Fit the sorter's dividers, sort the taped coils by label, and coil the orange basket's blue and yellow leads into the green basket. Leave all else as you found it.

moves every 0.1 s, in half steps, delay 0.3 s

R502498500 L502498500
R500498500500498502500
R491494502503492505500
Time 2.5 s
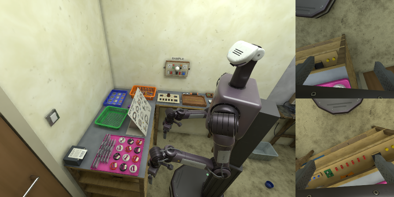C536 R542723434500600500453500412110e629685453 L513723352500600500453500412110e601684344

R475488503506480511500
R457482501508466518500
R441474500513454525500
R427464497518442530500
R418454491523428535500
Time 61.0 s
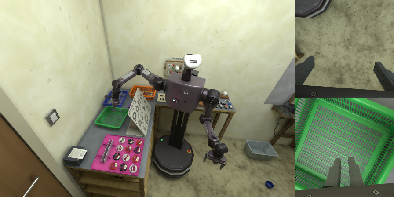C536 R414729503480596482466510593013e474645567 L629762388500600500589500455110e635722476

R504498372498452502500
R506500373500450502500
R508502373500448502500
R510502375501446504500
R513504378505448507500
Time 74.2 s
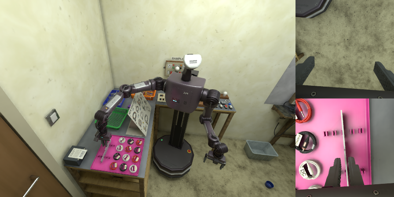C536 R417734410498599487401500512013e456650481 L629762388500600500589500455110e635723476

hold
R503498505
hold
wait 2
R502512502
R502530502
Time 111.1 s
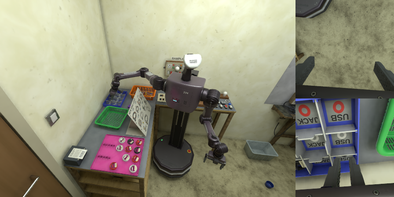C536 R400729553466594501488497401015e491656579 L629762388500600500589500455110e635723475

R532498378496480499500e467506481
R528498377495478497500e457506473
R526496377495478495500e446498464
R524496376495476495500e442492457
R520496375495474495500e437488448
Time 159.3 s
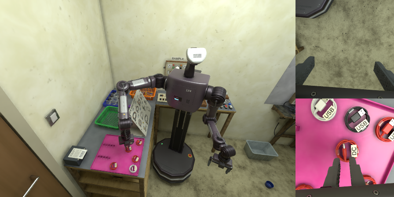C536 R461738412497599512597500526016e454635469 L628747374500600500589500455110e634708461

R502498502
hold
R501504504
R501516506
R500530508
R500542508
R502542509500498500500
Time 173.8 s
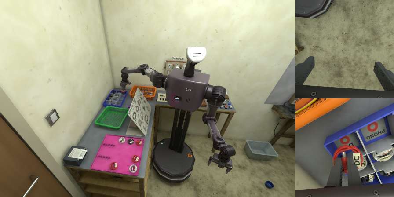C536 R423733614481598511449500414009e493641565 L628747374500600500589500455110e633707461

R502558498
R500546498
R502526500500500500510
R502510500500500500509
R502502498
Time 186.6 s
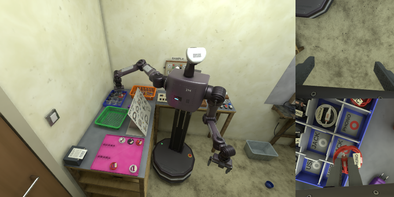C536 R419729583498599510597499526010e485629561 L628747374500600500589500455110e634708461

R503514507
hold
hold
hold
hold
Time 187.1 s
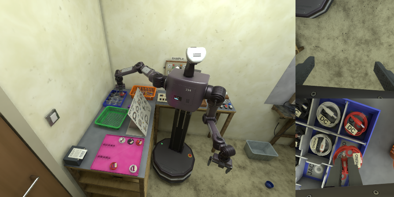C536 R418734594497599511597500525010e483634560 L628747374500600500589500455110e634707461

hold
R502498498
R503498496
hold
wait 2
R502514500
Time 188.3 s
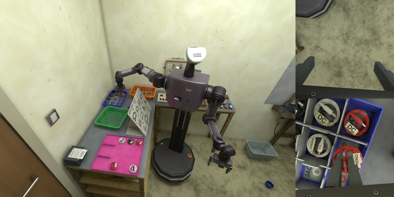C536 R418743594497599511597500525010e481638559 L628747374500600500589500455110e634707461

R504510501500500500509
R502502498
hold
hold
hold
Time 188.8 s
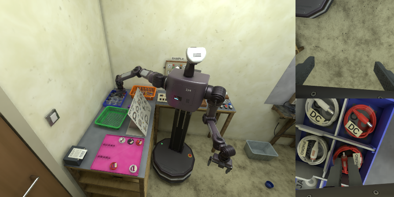C536 R418749594497599511597500525019e479643557 L628747374500600500589500455110e634707461

hold
hold
hold
R504498501
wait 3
R504482499
R505464497
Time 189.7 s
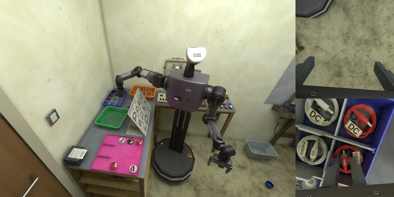C536 R418749594497599511597500525019e479643557 L628747374500600500589500455110e634707461

R505442485
R502426462500498500500
R501436425498494498500e525460517
R502456390499492496500e520478512
R502474374499488496500
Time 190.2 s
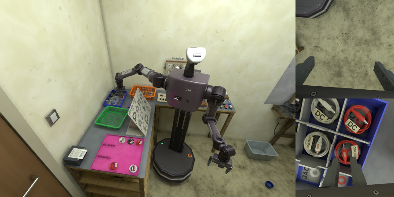C536 R419735588497599511597500526019e484634561 L628747374500600500589500455110e634707461

R502486372498484498496
R504492372496478497500
R505492370496472497500
R505494370498466500500e475508484
R504496372498462500500e471510482
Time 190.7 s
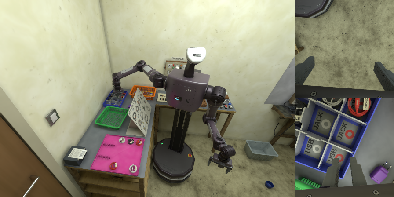C536 R419730557499600509592498539015e486630562 L628747374500600500589500455110e634708461

R502496372496458499500e463504474
R502498372496452499500e456504466
R502498372498446500500e448508456
R500498373498442500500e447510450
R498498373498440500500e444510443
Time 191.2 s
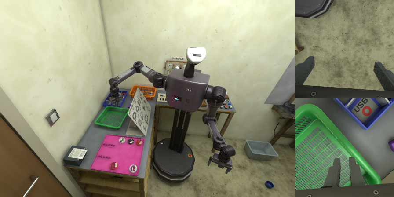C536 R419729520496600506570498571015e476631555 L628747374500600500589500455110e634708461

R499498375498438500500e447512440
R493496376498436502500e449510432
R492498380498434502500
R493500384500434502500
R497500385499434504500
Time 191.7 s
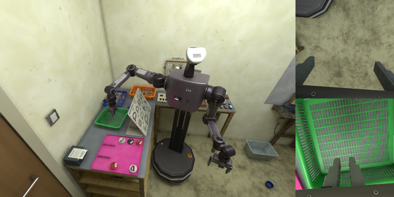C536 R417729485494600502518499598015e461634539 L628747374500600500589500455110e634708461

R508500385499434504500
R517502387501436504500
R529504392503436505500
R539504392503434505500e483508415
R548504389502434502500e488500412
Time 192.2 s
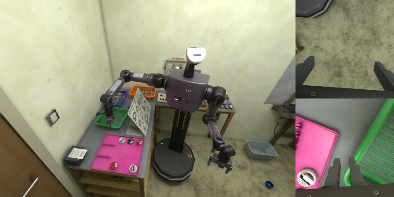C536 R417730452492600498455498590015e451638517 L628747374500600500589500455110e634708461

R555502391502436502500e494504411
R563500393503438505500
R573502395503440505500
R580502400501444504500
R587502406501450504500
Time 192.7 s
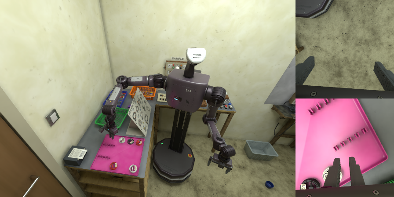C536 R431732421491599496411494546015e449639493 L628747374500600500589500455110e634708461

R591502409504460503500
R592504411504468503500
R592504411504476503500
R587504414505486503500e561502392
R582506421507492506500
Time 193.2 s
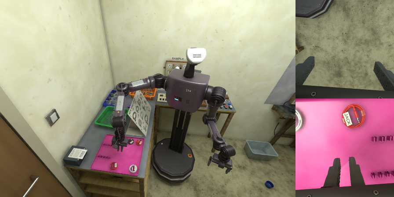C536 R454733394490599494401490503015e455641467 L628747374500600500589500455110e634708461

R571512433507496506500
R545520460
R520522484
R504514499
R499504504
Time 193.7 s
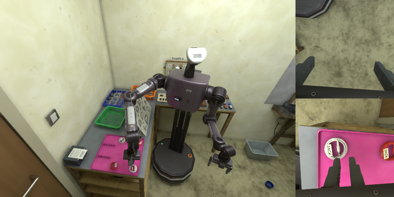C536 R474737374487599500401487494015e472644443 L628747373500600500589500455110e634707461

hold
hold
hold
hold
R497500504
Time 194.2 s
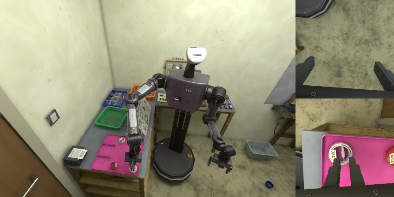C536 R474739373487599499401487495015e473645442 L628747374500600500589500455110e634707461

hold
hold
hold
R499508504
R499522504
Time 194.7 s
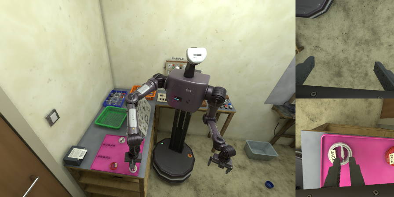C536 R474739373487599499401487495015e473645442 L628747374500600500589500455110e634707461

R501536504
R501544504
R500536502
R500522502
R502510502500500500500
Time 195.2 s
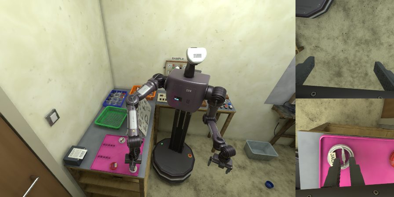C536 R474747374487599499401487494015e474649442 L628747374500600500589500455110e634707461

hold
hold
R499500504500500500485
hold
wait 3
R502500502
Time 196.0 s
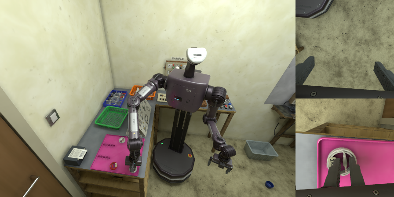C536 R474750374487599499401487495015e476650441 L628747374500600500589500455110e634707461

hold
hold
R502486502
R499468506
R482446517498500500500
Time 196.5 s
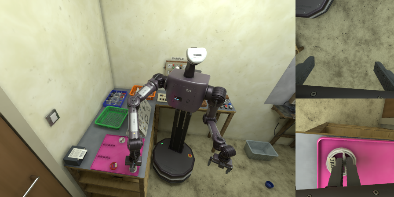C536 R474750374487599499401487495006e476650441 L628747374500600500589500455110e634707461

R464434533
R439442557494500499500
R421460577492502498500
R414472588494508499500
R416476591496512501500
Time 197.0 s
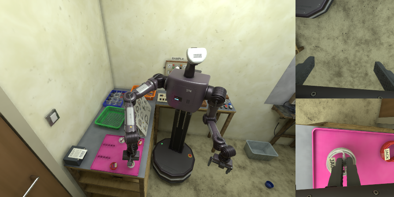C536 R466736381487599497401486495006e464643452 L628747373500600500589500455110e634707461

R420480592496516501500
R421484594498520502500
R421488596500526502500
R422490598500528502500
R424492601500532502500
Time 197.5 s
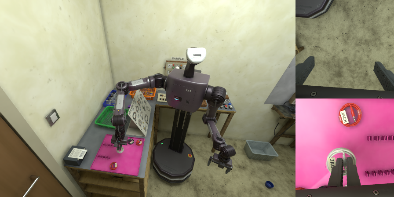C536 R443730406486599494401486508006e450639480 L628747374500600500589500455110e634707461

R427494603500534502500
R431494604498536502500
R439492608498540502500
R454490615497542504500
R471490621497542504500
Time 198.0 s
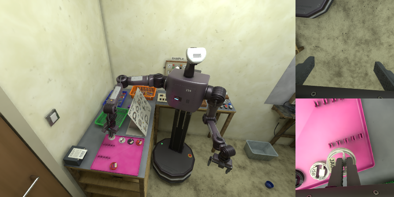C536 R421729434483599497409485539006e449638504 L628747374500600500589500455110e634707461

R486492624498544502500
R496494626498546502500
R498494626499546504500e540494584
R496496626499546504500e545500577 Le503506496
R494498625500546502500e547500571
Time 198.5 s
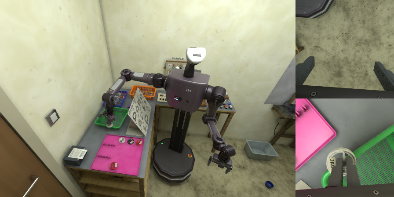C536 R413727472481598503437485576006e456635530 L628747374500600500589500455110e634707461

R492498625497544504500
R490498627499542504500
R492498627499542504500
R490496625499538504500e550498545
R488496626499534504500e547500538
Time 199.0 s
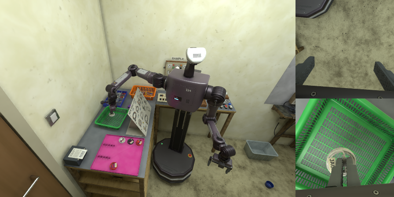C536 R411727504480598510472485595006e470634549 L628747374500600500589500455110e634708461

R486498626497532504500e542502533
R485500623497528504500
R483504623499524504500
R482506625499518504500
R480504625499512504500e512504509
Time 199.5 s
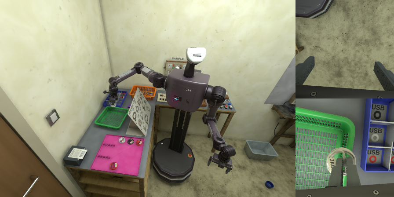C536 R407727539481597514505487599006e482633560 L628746374500600500589500455110e634707461

R481506621502508502500e500506500
R481510610502506502500e487506493
R482510594e480510490
R490516559
R497520524
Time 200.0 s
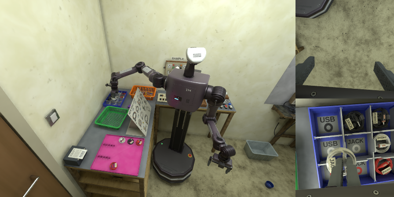C536 R401729572481597516516487598006e483634560 L628747374500600500589500455110e634708461

R501512504
R502502500
hold
hold
hold
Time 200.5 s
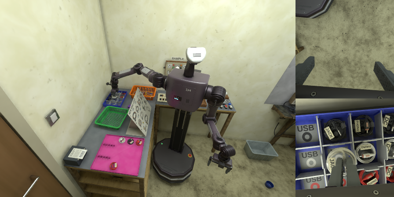C536 R400733581481597516517487598006e481636559 L628747374500600500589500455110e634707461

hold
R505498497
hold
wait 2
R502514498
R504534499
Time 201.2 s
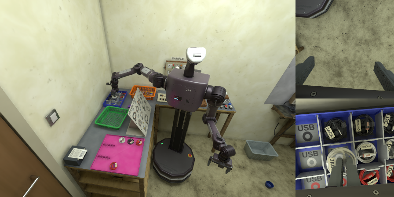C536 R400733580480597516517487598006e481636559 L628747374500600500589500455110e634707461

R502552500
R502560500
R502546500
R504526501500500502510
R504510501500500502509
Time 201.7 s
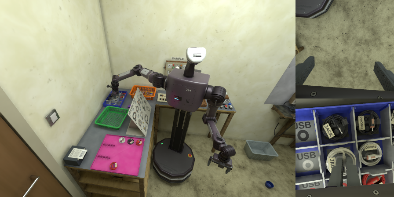C536 R400744580481597516517487598006e478641556 L628747374500600500589500455110e634707461

R504502501500500500500
hold
hold
hold
hold
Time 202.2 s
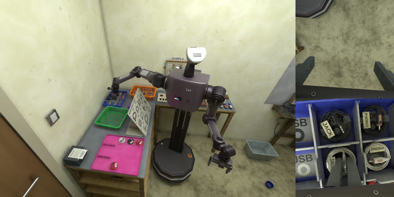C536 R400748580480597516517487598015e477643555 L628747374500600500589500455110e634707461

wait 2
R502482500
R503464496e510484510
R506442481e521474519
R509426459e524464521
R512436423500500498500e518472514
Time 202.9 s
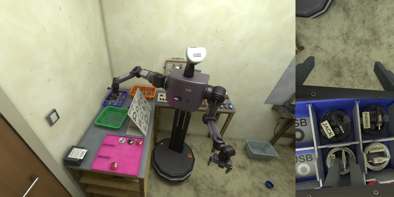C536 R400746580480597516517487598015e478641556 L628747374500600500589500455110e634708461

R513458390498502498500e507488506
R514476374e498496500
R517484371498498498500e489502494
R519488369498494498500e479504485
R521492372497492495500e472508480
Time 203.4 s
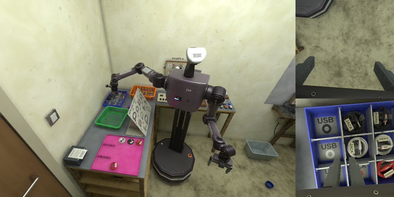C536 R403731557481597516517488598015e483635560 L628747374500600500589500455110e634708461

R523496372495486495500
R523500372495482493500
R523500372495478493500
R521498372495472493500e454504456
R519496371495466493500e452506447
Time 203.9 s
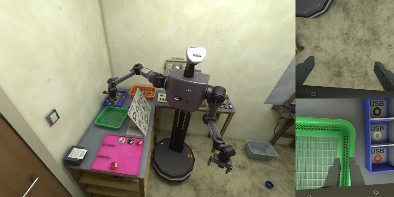C536 R407729524483598512508490599015e474636554 L628747374500600500589500455110e634707461

R519496371495462493500e451502441
R517496371497458493500
R515498370497454493500
R515502370499452494500
R516504373501450494500
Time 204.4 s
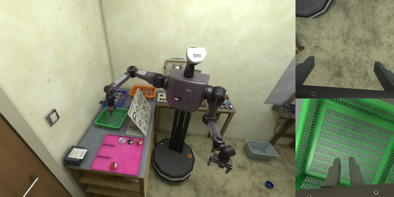C536 R412729487488599504476493597015e461636538 L628747374500600500589500455110e634708461

R518504373501446496500
R520506373501442496500
R524504374503440496500e481496386
R528502375502438498500e492496384
R530498376502436502500e499496385
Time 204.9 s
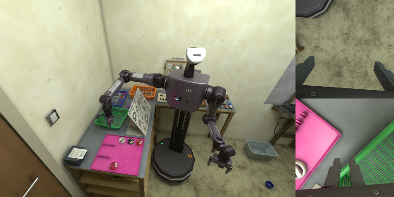C536 R416731451493600500433495574015e450636511 L628747374500600500589500455110e634708461

R536500377504436503500
R541500380503438505500
R545502381503442505500
R547502381503452507500
R547504383502462509500
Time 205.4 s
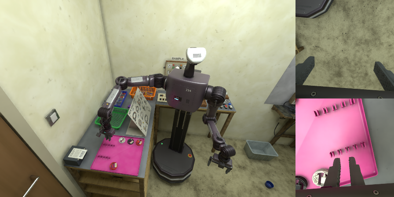C536 R423732415494600499402494521015e451636478 L628747374500600500589500455110e634707461

R543510392500474508500
R538516408499484506500
R524522444499492504500
R511524478
R501516496
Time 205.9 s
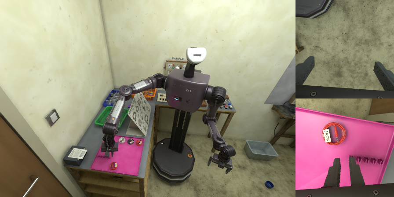C536 R435734383488599498402488484015e466640449 L628747373500600500589500455110e634707461

R500504502
hold
hold
hold
hold
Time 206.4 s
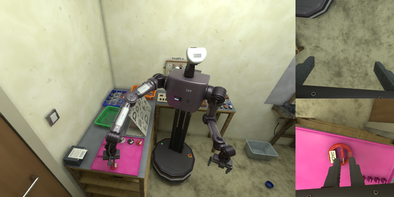C536 R437739377487599498403487482015e471643444 L628747374500600500589500455110e634707461

R501498506
hold
R503496507
hold
R501498504
hold
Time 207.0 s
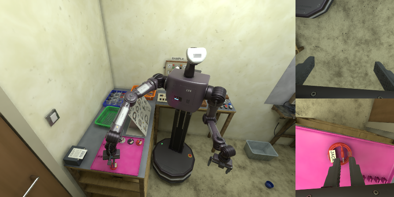C536 R437739378487599498403487482015e470642445 L628747374500600500589500455110e634707461

R502504502
R502514502
R501530504
R501542504
R502540502
R502530502
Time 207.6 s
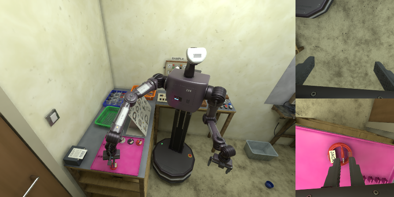C536 R437741378487599498403487482015e471645444 L628747374500600500589500455110e634707461

R502516502
hold
hold
R503500505500500500485
hold
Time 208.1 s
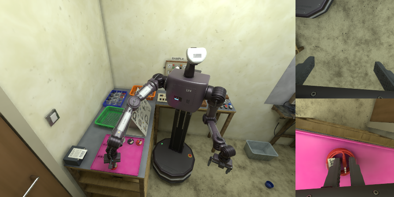C536 R437750378487599498403487482015e476650441 L628747374500600500589500455110e634707461

hold
hold
hold
hold
hold
hold
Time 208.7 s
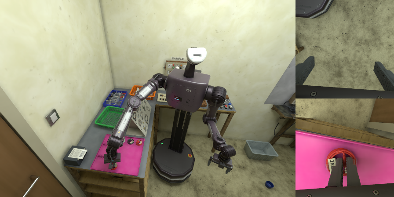C536 R437750377487599498403486482006e476650441 L628747374500600500589500455110e634707461

R501486506
R500468510
R493442525500504498500
R487428544501508496500
R476434575501514496500
R467452599501520496500
R465464611499524496500
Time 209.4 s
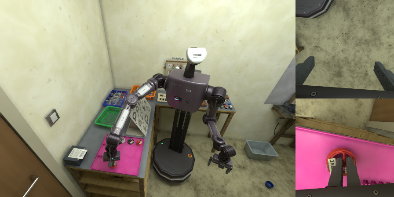C536 R435741381488599498402487484006e466642449 L628747373500600500589500455110e634707461

R465472617496526497500
R465476619496528497500
R465482621496530497500
R466488622496534499500
R470496624498536500500
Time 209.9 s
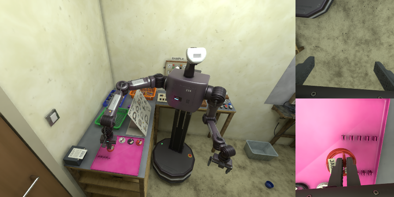C536 R426730409490599499401490505006e450635481 L628747374500600500589500455110e634707461

R472498627498534500500
R474496625496534499500
R482496625496534501500
R492496627498532502500
R500496629498532502500
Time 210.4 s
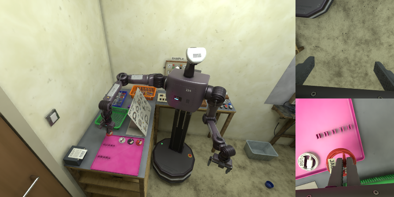C536 R417728444491600498407492537006e450635513 L628747374500600500589500455110e634707461

R506496628498532502500e553512599
R506498628500532502500e558516592
R506498628500532502500e562514582
R506500630502530502500e563498572
R504500629502530502500e559488559
